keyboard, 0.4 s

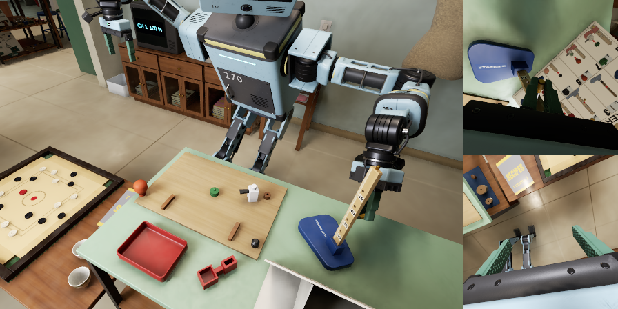R -399 324 965, 0 100 0, -82 0 57, 110. L 349 484 380, -12 83 -54, 22 -50 -84, 12. Base. Camera 638, 3 63 77, 100 -4 0

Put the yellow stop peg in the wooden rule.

L> a7 s2 x12
